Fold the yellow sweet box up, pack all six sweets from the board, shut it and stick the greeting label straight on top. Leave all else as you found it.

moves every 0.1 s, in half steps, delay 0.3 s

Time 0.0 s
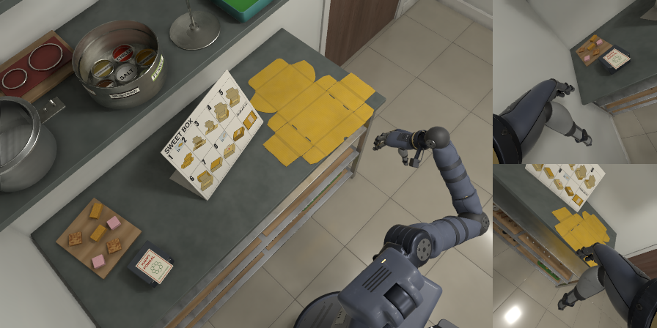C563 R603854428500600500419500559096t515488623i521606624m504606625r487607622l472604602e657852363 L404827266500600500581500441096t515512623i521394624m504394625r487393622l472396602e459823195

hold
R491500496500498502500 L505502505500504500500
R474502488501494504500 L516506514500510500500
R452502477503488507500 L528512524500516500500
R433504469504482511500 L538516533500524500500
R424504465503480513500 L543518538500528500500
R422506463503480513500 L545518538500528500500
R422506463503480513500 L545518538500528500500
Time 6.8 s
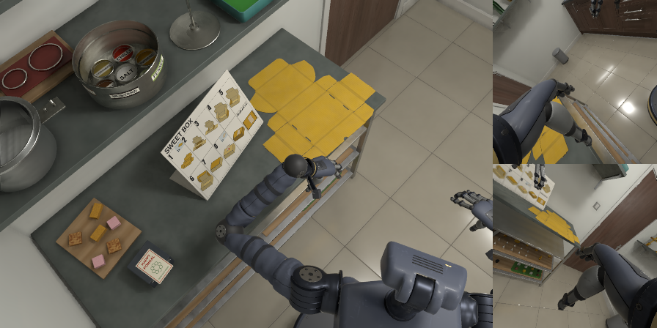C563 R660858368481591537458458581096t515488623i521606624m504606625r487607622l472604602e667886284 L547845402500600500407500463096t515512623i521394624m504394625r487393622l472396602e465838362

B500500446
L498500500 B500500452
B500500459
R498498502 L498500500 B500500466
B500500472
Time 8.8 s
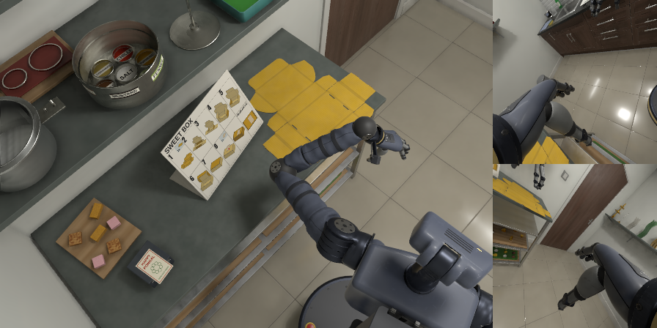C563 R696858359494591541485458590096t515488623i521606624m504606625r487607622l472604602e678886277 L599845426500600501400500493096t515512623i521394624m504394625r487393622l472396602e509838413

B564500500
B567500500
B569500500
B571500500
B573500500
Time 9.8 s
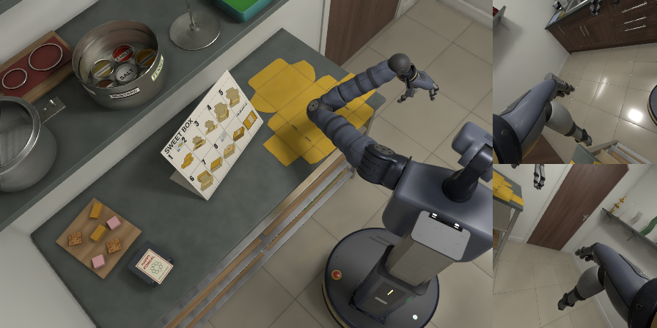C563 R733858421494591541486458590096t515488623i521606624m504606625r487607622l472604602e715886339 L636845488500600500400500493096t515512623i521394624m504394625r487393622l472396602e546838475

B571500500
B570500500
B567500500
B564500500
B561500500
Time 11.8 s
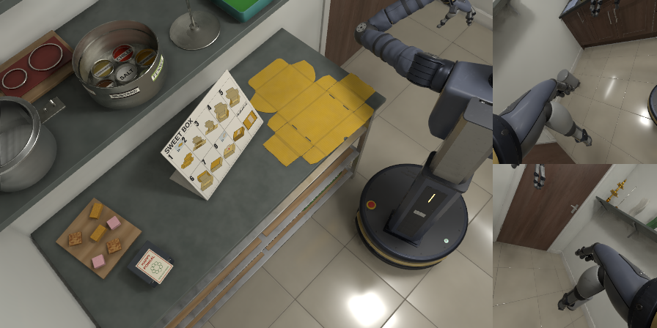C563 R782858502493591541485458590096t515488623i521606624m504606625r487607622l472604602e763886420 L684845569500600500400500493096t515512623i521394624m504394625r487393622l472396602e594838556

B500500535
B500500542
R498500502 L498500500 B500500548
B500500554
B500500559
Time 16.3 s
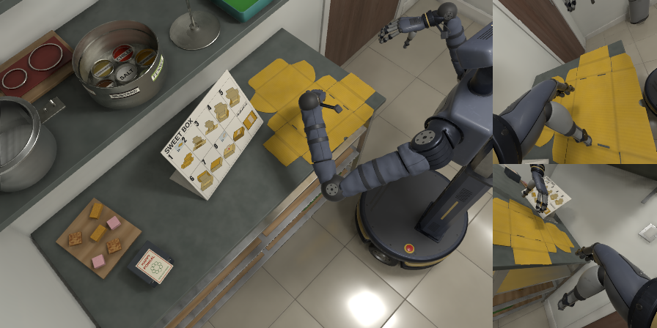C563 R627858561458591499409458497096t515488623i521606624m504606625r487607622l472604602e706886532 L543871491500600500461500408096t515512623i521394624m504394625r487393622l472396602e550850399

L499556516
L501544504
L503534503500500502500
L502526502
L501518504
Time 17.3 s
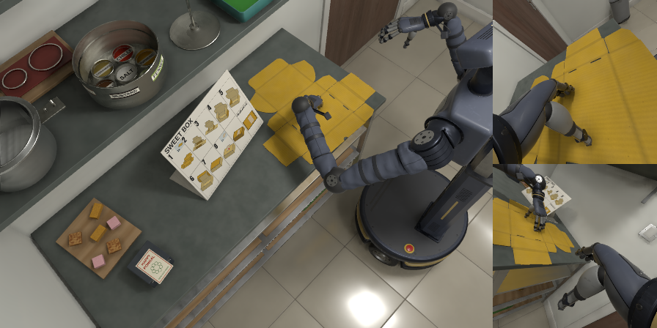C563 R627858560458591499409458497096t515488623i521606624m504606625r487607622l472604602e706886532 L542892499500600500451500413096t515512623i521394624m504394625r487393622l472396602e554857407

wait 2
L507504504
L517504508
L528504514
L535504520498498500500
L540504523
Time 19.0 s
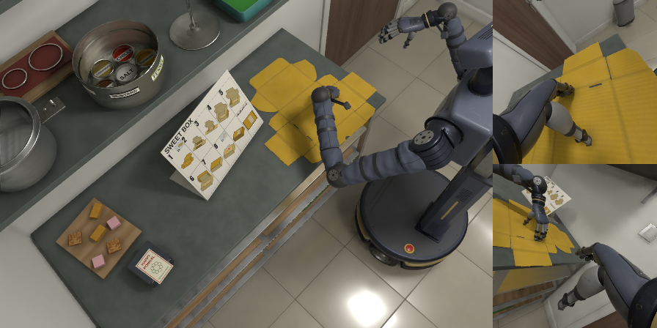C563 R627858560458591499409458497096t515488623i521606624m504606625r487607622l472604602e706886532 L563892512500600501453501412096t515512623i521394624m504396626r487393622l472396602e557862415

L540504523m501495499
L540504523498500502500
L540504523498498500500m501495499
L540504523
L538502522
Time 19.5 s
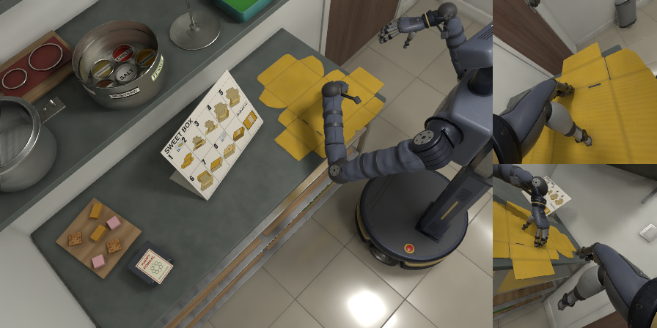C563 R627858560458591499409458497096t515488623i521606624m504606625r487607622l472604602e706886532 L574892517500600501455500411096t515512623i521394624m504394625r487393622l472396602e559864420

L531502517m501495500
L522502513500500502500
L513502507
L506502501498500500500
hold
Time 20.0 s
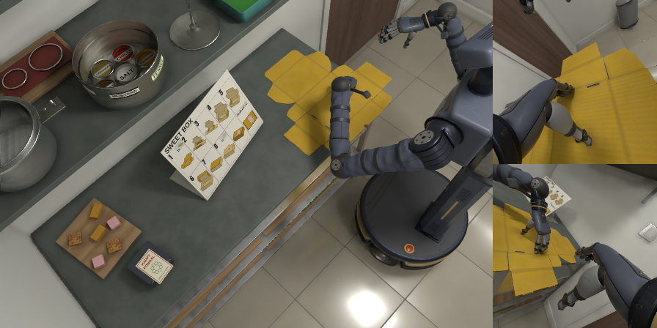C563 R627858560458591499409458497096t515488623i521606624m504606625r487607622l472604602e706886532 L581892522500600501456500410096t515512623i521394624m504393625r487393622l472396602e562866425

hold
L500494500m501499500
L497484497m501500500
L481480482498504502500
L466480460495506503500m499502500
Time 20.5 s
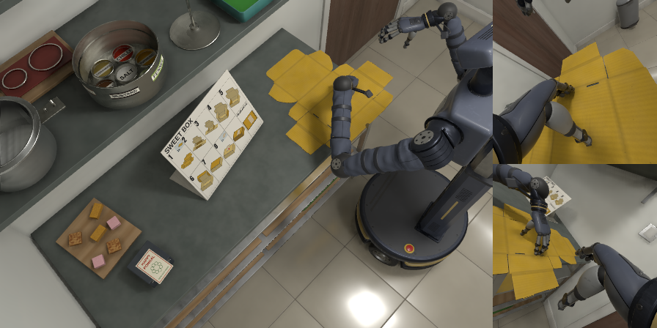C563 R627858560458591499409458497096t515488623i521606624m504606625r487607622l472604602e706886532 L582892522500600500456500410096t515512623i521394624m504391625r487393622l472396602e562866426

L452486445491510504500m499502500
R498500498 L446490435491512506500
L442492435491512506500m500501500
R500500500 L442492435491512506500
L442492435489512506500
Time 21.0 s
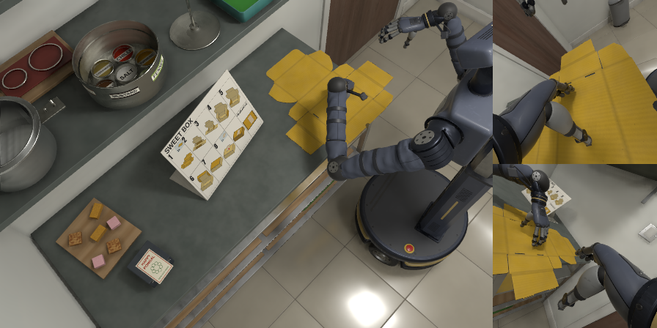C563 R627858560458591499409458497096t515488623i521606624m504606625r487607622l472604602e706886532 L572888511496600495450494414096t515512623i521394624m504393625r487393622l472396602e557861419

L444492435489510506500
L456494448491508504500
L469496463493506503500
L483498482
hold
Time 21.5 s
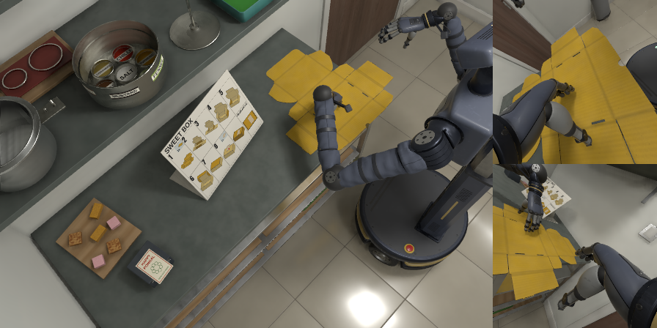C563 R627858560458591499409458497096t515488623i521606624m504606625r487607622l472604602e706886532 L557886494490599487442484420096t515512623i521394624m504393625r487393622l472396602e552855407

L500500502500502500500
hold
hold
L500500498
Lt517492502i501493497m500497500
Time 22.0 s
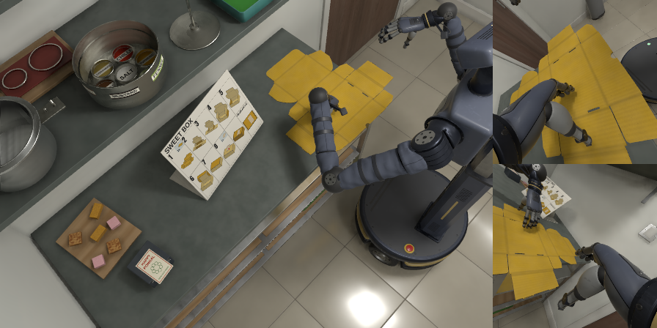C563 R627858560458591499409458497096t515488623i521606624m504606625r487607622l472604602e706886532 L555885492490598486440483422096t515512623i521394624m504393625r487393622l472396602e551854406

Lt548461497i502480490m500484497r499493498l499498499
Lt559431480i504471482m500474493r498479491l496494496
Lt536413460i505470476m500466485r497474486l492488490
Lt494420455m500475484r496474481l491486488
Lt478450470m500487490l492487487
Lt484481489m500491491r498491491
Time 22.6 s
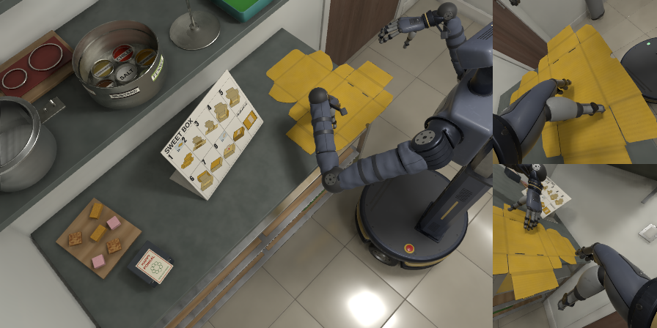C563 R627858560458591499409458497096t515488623i521606624m504606625r487607622l472604602e706886532 L555886492490598486440483422066t579446604i525366607m504365618r486373613l468390599e551854406

Lt490494498r499495496
Ll499498497
Rt517509502i501507497m500503500r500501500 Lr500499499l500500499
Rt548539497i502520490m500516497r499508497l499502499
Rt559569479i504529482m500529491r498521491l496506496 Ll500500499
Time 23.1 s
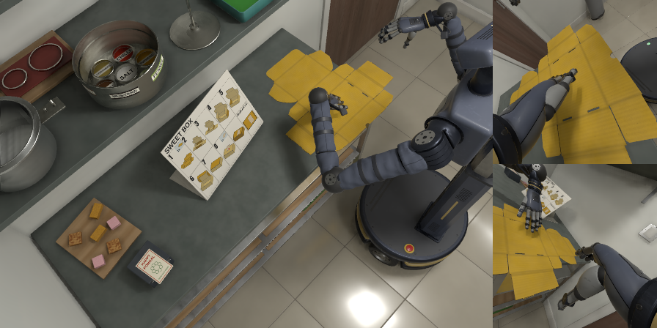C563 R627858560458591499409458497096t516488623i521606624m504606625r487607622l472604602e706886532 L555886492490598486440483422028t557396574i526360601m504347603r482355597l460378587e551854406

Rt536587459i505530476m500537482r497525486l492512490 Lr500501500l500500499
Rt497577456m501529481r496526482l491514488 Lr500501500
Rt480547472l492513487 Lr500497496l499497497
Rt482521488m500506493r498509491 Ll499496495
Rt491508495r499504495 Li500497496l499496495
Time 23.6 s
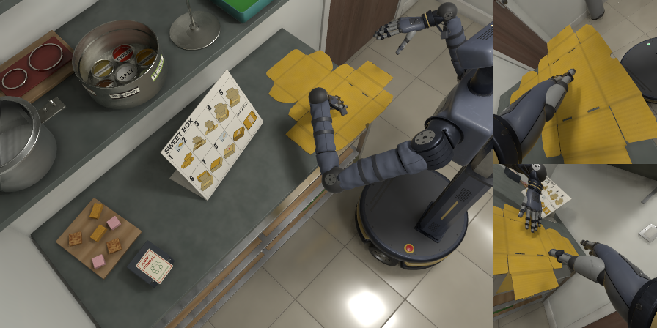C563 R627858560458591499409458497047t576581588i526639603m504647609r484635607l465614595e706886532 L555886492490598486440483422028t556396574i526360601m504347602r483360603l461382591e551854406

Rt494504498l499502497 L500500502
Rl500500499 L497506503
L492512507502504498500
Rl500500499 L487520512505506495500
Rl500500499 L482524517507508495500
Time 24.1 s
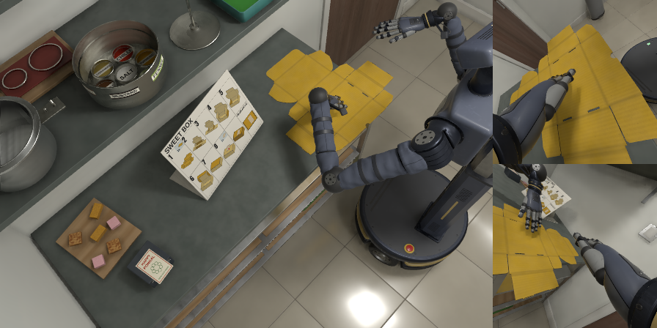C563 R627858560458591499409458497028t556604575i526640601m504653602r482645597l461621588e706886532 L555886492490599486440483422028t556396574i526360601m504347602r483358602l460379588e552854406

L480526516507508495500
Rl499503497 L482526517507508495500
Rl499504495 L487522512505506497500
Rl499504495 L492518507
Ri500503496 L497514503
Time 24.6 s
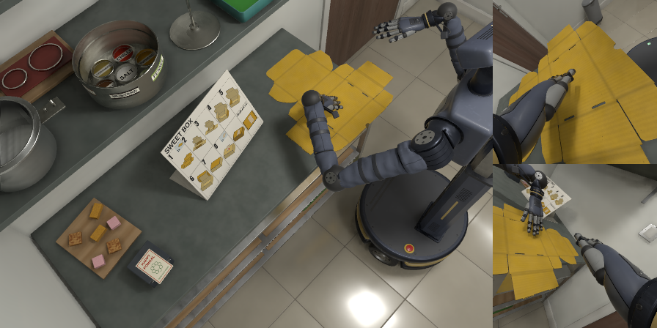C563 R627858561458591499409458497028t555604575i526640601m504653602r482645597l461619590e706886532 L551892496493599492434490425028t556396574i526360601m504347602r483358602l460379588e553856409

L500512500
L500508500
L500506500
hold
L500504498500500500500
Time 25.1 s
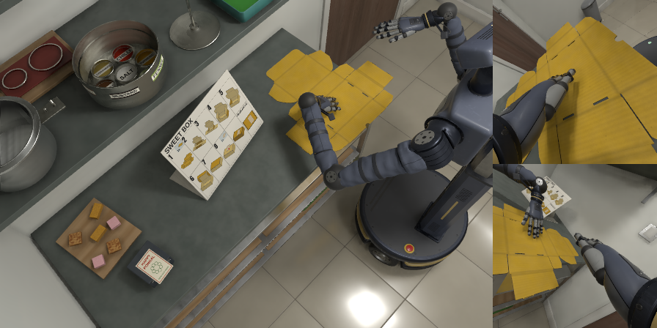C563 R627858560458591499409458497028t555604575i526640601m504653602r482645597l460620588e706886532 L550896497494600493434491426028t556396574i526360601m504346602r483358602l460379588e554857410

Lm501501501
L500502500
Lr500497495
L504502501
L507502504
L513504507r500501500
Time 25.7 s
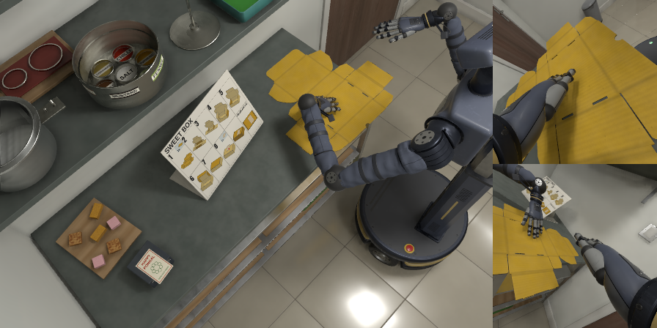C563 R627858560458591499409458497028t555604575i526640601m504653602r482645597l460620588e706886532 L550896497494600494434492426028t556396574i526360601m504346601r483358601l460379588e554858409

L518504510r499497496
L525504516m501502502
L535504520r500495494
L538504522i501497496r500496494
L538504522r500500499
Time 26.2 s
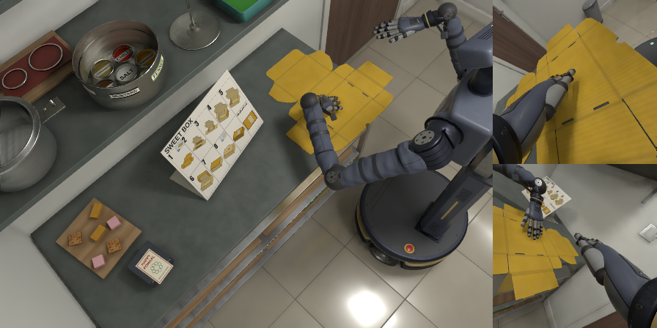C563 R627858560458591499409458497028t555604575i526640601m504653602r482645597l460620588e706886532 L554896500494600495434492425028t556396574i526360601m504346601r482358601l460379588e554859411

L539502520i501497495m501502503
L537502520498500502500i500496495r500501500
L531504517i500497496r500496494
L524504513m500502502r500495493
L515504507i500500499r500494492
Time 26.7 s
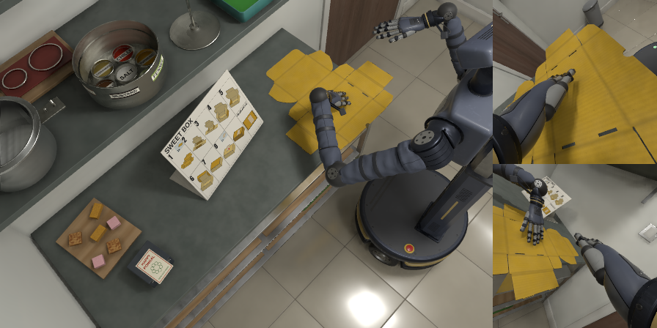C563 R627858560458591499409458497028t555604575i526640601m504653602r482645597l460620588e706886532 L563896505494600495434492425028t556396574i527359600m505347602r483360603l460379588e556861415

Li500500499r500496495
Li500500499
Li501496495m501501501r500500499
hold
R502490500e500490500 L502496500i501495494r500500499e498486502
R502474500e500474500 L502478500r499496495e498470502
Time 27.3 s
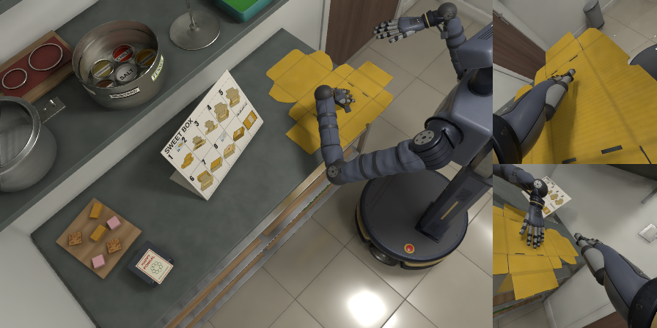C563 R627858560458591499409458497028t555604575i526640601m504653602r482645597l460620588e706886532 L566896507494600495434492425027t556396574i526361602m504347602r483357601l460379588e557861416

R500458500e499460504 L500460500i500497496e498456502
R498448500e498454510 L500448498i500500499m500499499e496452501
R498450500e498454508 L498448498e498454500
R500456500e500456502 L498454500500498500500i500500499e500458500
R500460500e500458498 L500460500i500496495e500460500
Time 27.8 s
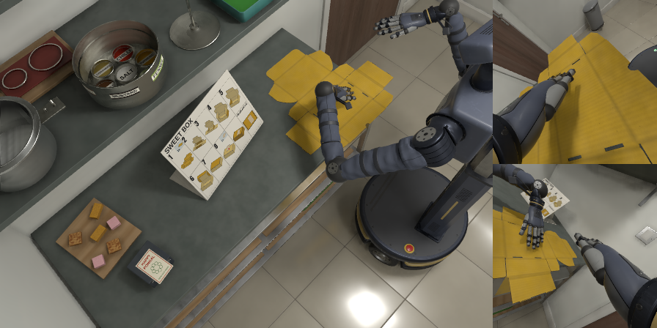C563 R627850561458591499409458497028t555604575i526640601m504653602r482645597l460620588e705878533 L566889506494600494434491426028t556396574i527359600m505348603r482358601l460379588e556853417

R500468498e502462490 L500468500e502462498
R500484498e503476488 L500484500e502474498
R500496500
hold
L500498500
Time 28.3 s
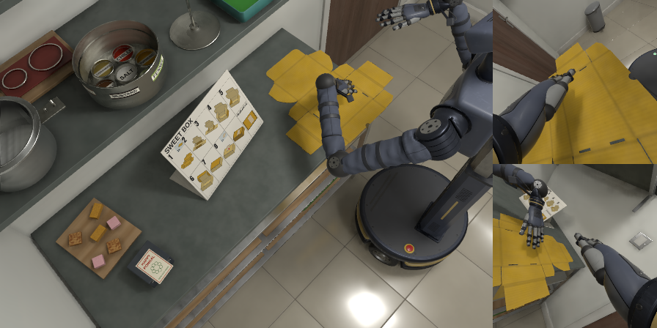C563 R627841560458591499409458497028t555604575i526640601m504653602r482645597l460620588e706868532 L566879506494600494434491425028t556396574i526359600m505347602r482358601l460379588e556843416

hold
hold
R504510489 L498502500500502500500
R507524475500500502500 L492506498
R510542455499498506500 L488510497
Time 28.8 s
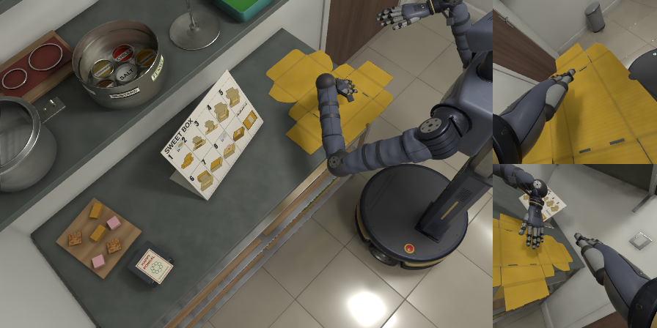C563 R627841560458591499409458497028t555604575i526640601m504653602r482645597l460620588e706868532 L566879506494600494434491425028t556396574i526359600m505347602r482358601l460379588e556843416

R511554441500496508500 L485514495500502500500
R510560433500498508500 L483516494
R511560431498498508500e558500392 L481516494500502500500
R512560433498496508500e589476411 L480516496500502500500
R514562435500496508500e594464422 L482516496500502500500
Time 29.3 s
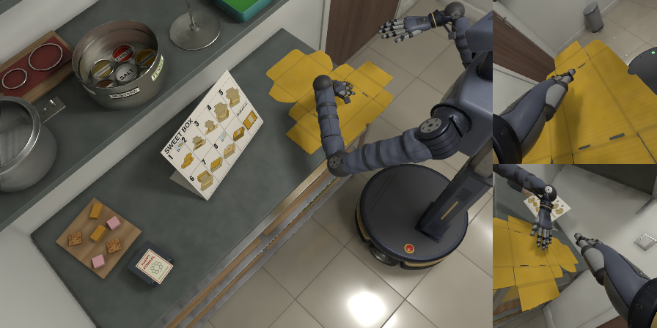C563 R629852548453588498412453496028t555604575i526640601m504653602r482645597l460620588e713873511 L563882506494600494433491426028t556396574i526359600m505347602r482358601l460379588e556843416

R514562433500498508500e586456424 L484516497500502500500
R512564433498498508500e581450436 L483518494500502500500
R513562431498496508500e574444448 L481518494500502500500
R513562431498496508500e564446458 L483518494500502500500
R513562431498498508500 L482516496500502500500
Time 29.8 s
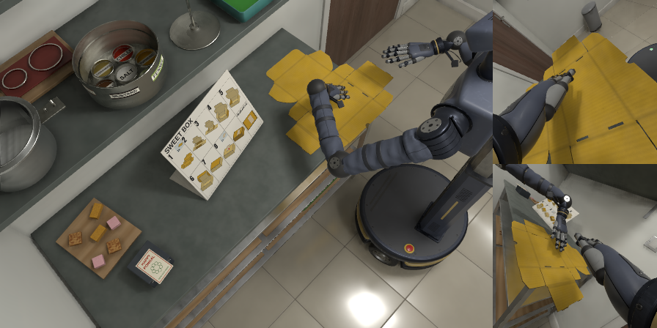C563 R632869530447585496415447494028t555604575i526640601m504653602r482645597l460620588e735864489 L558887504494600494432491427028t556396574i526359600m505347602r482358601l460379588e556844416

R512564433500498508500e535460460 L482516496500504500500
R510562433500498508500e535462481 L482516496
R512562433499496506500 L482516496500502500500
R512562435498496508500e517476487 L486512497
R512564435500496508500e506484481 L494508499
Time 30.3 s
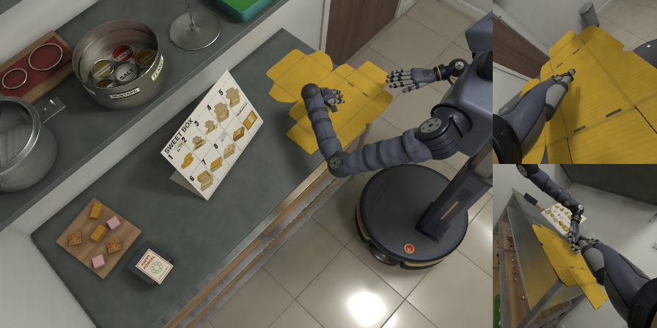C563 R634886512441581495420441492028t555604575i526640601m504653602r482645597l460620588e748851478 L553892503494600494430491429028t556396574i526359600m505347602r482358601l460379588e557844416

R509564439501498506500e498494479 L498506500
R503562446499498506500e492504488 L500506500
R498564463e488514508 L498506498
R490566479e483524521 L500506498
R484566486e480532526 L500506500
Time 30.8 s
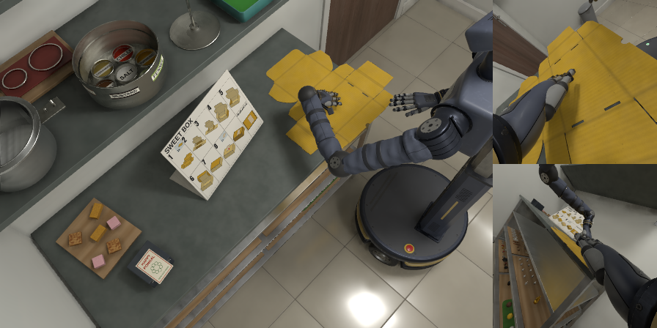C563 R636902495436577493424436491028t555604575i526640601m504653602r482645597l460620588e749848473 L551894503494600494430492429028t556396574i526359600m505347602r482358601l460379588e557844416

R484564490e476532526 L500504502
R480550498 L500504500
R474532507e474526517 L500504500
R469516512 L500506498
R470506514 L500504500
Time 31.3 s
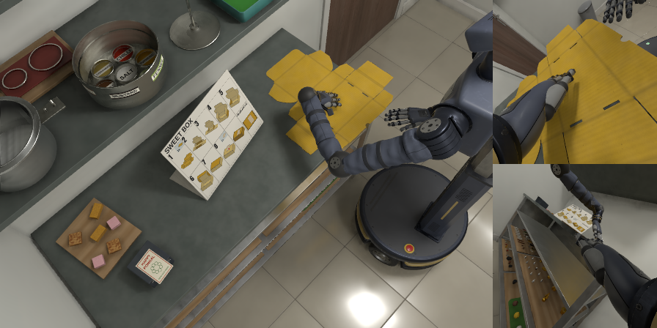C563 R632919491436576492424435491028t555604575i526640601m504653602r482645597l460620588e743856478 L551895503494600494430491429028t556396574i526359600m505347602r482358601l460379588e557844416

R475500511 L500504500
R480498508 L500504500
R489498504 Lm499501501
Lr500501500
Lm499501502
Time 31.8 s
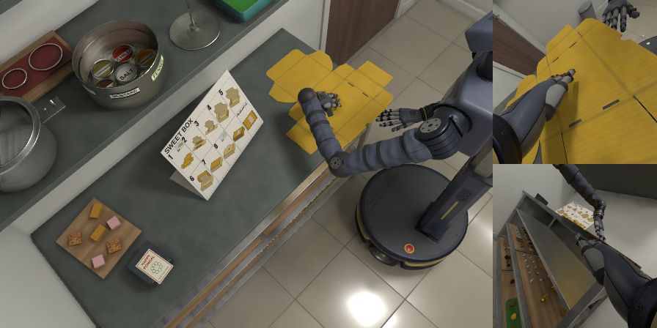C563 R625921494436577492424436491028t555604575i526640601m504653602r482645597l460620588e739860483 L551896503494600494430492429029t556396574i526359600m505346601r482358601l460379588e558845416

Lr500498497l500501500
L500502500m499502502
R500496500 Lm500501501r500496495
R500492498 Lm499500500r500496495l499496495
R503486497 Lm500502502r500496494
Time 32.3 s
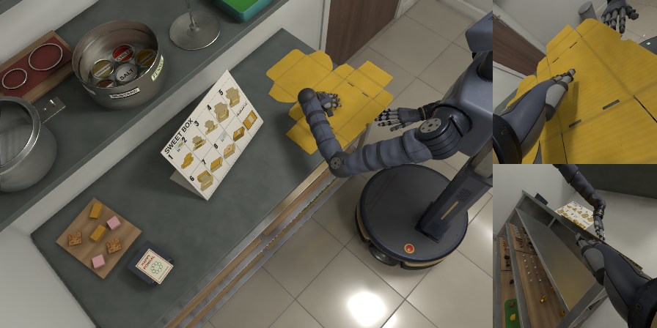C563 R625921494436577492424436491028t555604575i526640601m504653602r482645597l460620588e738861483 L551896503495600495430492429029t556396574i526359600m504346601r483359602l461381590e558845416

R505480497498500498500 Lr500496494
R505478497495500495500 Lr500495493
R505476495491500492500 Lr500497496
R503474497491500492500e524490562 Lm500503503r499497496
R500474498491500492500 Lr499498498
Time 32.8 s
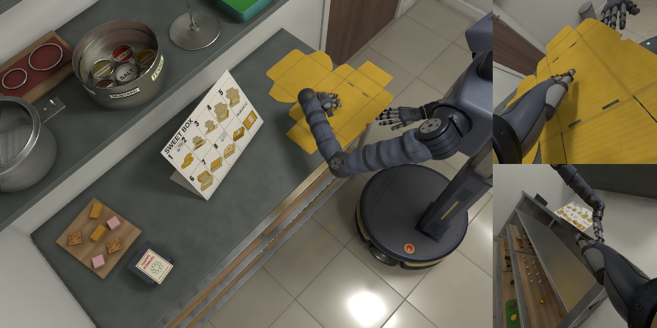C563 R626916493438578490422438492028t555604575i526640601m504653602r482645598l460620588e742859486 L551896503495600494430492429029t556396574i526359600m504346601r483356599l460380588e558845416

R500474498490498492500 Li501497496m500503504
R500472498490498492500r500501499 Lr500498497
R495470497491500494500 Li501497495r500498498
R496472499491500494500m500499501 Li501497495m500504504r500500499
R499474504490500492500m500501500 Li501497495r500501501
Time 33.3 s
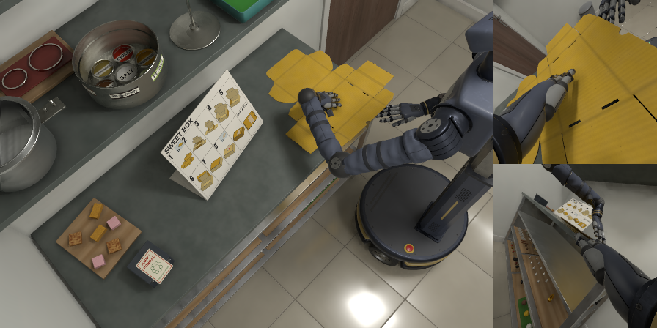C563 R627910492444581483418443497028t555604575i526640601m504653602r482644598l460620588e746856508 L551896503495600495430493429029t556396574i526358599m504345601r482354597l460379588e557845416

R501476506490500490500m500501500 Li501498495
R499476506490500490500r500502498 Lm501504505
R497474503490500490500m500501499 Li500501498m501505506l500498497
R495474505488500489500 L500506498i500500499
R495476505488500489500r499502497 Li500499501m501506507
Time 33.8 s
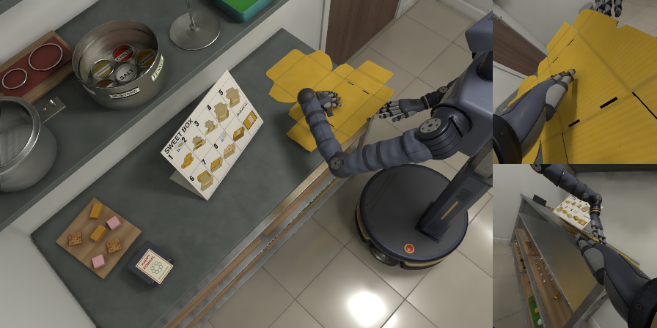C563 R627904492451584476413450502028t555604575i526640601m504653603r483644598l460621588e739850538 L551896503495600495430493429031t556396574i527356595m504345600r482355597l460379588e558845416

R492476507488500489500 Li500500503m502507508
R492474507490498490500m499501498 L500508498
R490474508488498489500m500502497r499500499
R490476508488500489500m500502497 Li500503504m503508508
R490476510488500489500m500502498r499501499e467474542 Li500504504m503508509
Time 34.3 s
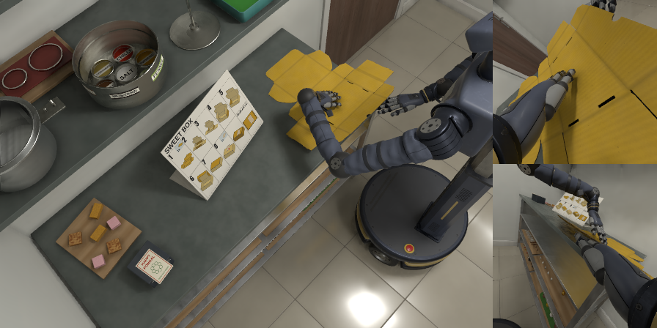C563 R626898493459585467409459507028t555604575i526640601m504654602r483646596l460621588e731844551 L551895503495600496430494429032t556396574i527354594m503345600r482355597l461379588e558845416

R489476512488500489500r499501500 Li501505505
R485474511488498489500m500502497r499501499e460466545 Li501504503m504508509
R485476511488498489500m500501498r499501498e451458549 Li501504504
R483478513486500489500m499503496r501500500 Li501503503
R482478517486500487500m498501498 Li502503504
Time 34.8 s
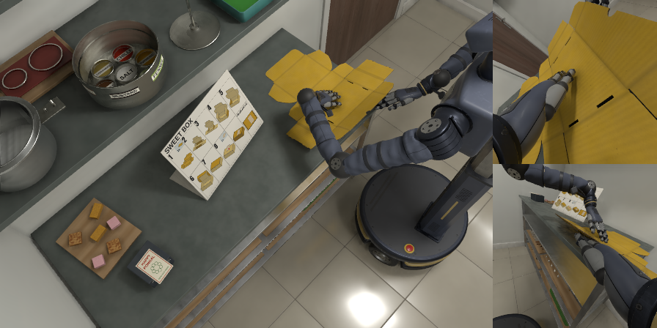C563 R625892494468585458405470511028t555604575i526640601m505653603r482645597l460621588e723837561 L551895503496600497430495429031t556396574i526355594m503346601r482355597l461379588e558845416

R482478519486500487500 Lm505508508
R481480521486500487500m498502497r500499501
R482484519484500486500 L501518494491504506500m505509509
R479484522486500487500 L503518495i503505507
R479486520488500489500m498504495 Li503506507m505510510
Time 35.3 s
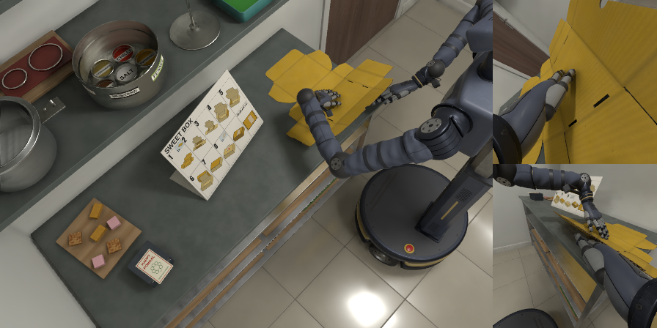C563 R621886498479582446402484514027t555604575i526640601m505650605r483645598l460621588e708823574 L551894504497600498431496428032t556396574i526353592m504346601r482355597l461379588e558845416

R482490517491500492500m498505494 Li504507509
R487494512495500495500 Li504509510
Rm498506493 L502520490i505509510
R491496506m498506493 Li505510511m506509509
Rm498506493 Li505510511
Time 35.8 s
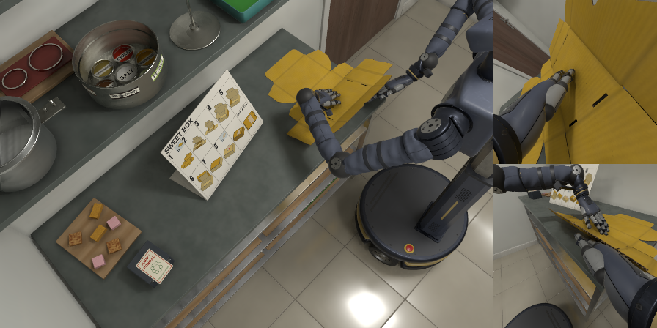C563 R620884500486578439401493515027t555604575i526640601m505651604r483645598l460621588e697811579 L551894504498600498431497428031t555396574i525353593m503347602r482355597l461379588e558845416

Lt501501501i506511512
R496500501503500505500m498505493 Li506512512
R501504496509500508500m498504495 Li506512513
R509508488514498513500l500499500 Lt500500499i506513513
R514508481518498520500m501504494 Li505513514m505508508
